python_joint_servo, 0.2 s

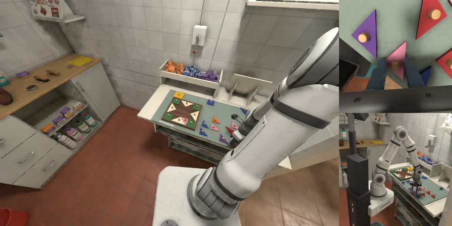R joints 37 18 137 0 25 -69, 338 -211 30, 0 0 -100, 53 -85 0, 29. Torso joints 455. Base. Camera 1 156 662, 64 5 -76, 8 -100 0
arm.servo_j([0.649, 0.314, 2.395, -0.004, 0.434, -1.201])
arm.gripper.move(0.029)
torso.move(0.455)
base.move(0.000, 0.000, 0.000)

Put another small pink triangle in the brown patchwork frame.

arm.servo_j([0.649, 0.312, 2.395, -0.004, 0.437, -1.201])
arm.gripper.move(0.000)
base.move(0.000, 0.000, -0.001)
